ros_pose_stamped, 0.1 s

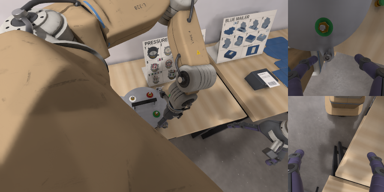R 399 -94 277, 0 0 -100, 0 100 0, 126, tips 0 -74 146, 0 74 147. L 259 147 181, 0 0 -100, 100 -1 0, 76, tips 0 46 146, 0 -46 147. Base. Head 55 60. Camera 55 55 737, 28 41 -87, 82 -57 0
right_pose: {position: {x: 0.3988, y: -0.0940, z: 0.2774}, orientation: {x: 0.000, y: -1.000, z: 0.001, w: 0.001}}
right_gripper: {position: 0.1261}
right_thumb: {thumb_x: 0.0000, thumb_y: -0.0744, thumb_z: 0.1461}
right_index: {index_x: 0.0000, index_y: 0.0736, index_z: 0.1467}
left_pose: {position: {x: 0.2589, y: 0.1474, z: 0.1806}, orientation: {x: -0.710, y: -0.704, z: 0.002, w: 0.000}}
left_gripper: {position: 0.0758}
left_thumb: {thumb_x: 0.0000, thumb_y: 0.0464, thumb_z: 0.1458}
left_index: {index_x: 0.0000, index_y: -0.0460, index_z: 0.1468}
base: {forward: 0.0000, left: 0.0000, turn_left: 0.000}
head: {pan: 0.959, tilt: 1.046}

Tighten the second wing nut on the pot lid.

right_pose: {position: {x: 0.3989, y: -0.0942, z: 0.2773}, orientation: {x: 0.000, y: -1.000, z: 0.001, w: 0.000}}
left_pose: {position: {x: 0.2685, y: 0.1528, z: 0.1804}, orientation: {x: -0.710, y: -0.704, z: 0.000, w: 0.000}}
left_gripper: {position: 0.0756}
left_index: {index_x: 0.0000, index_y: -0.0456, index_z: 0.1468}
base: {forward: 0.0001, left: 0.0000, turn_left: 0.000}
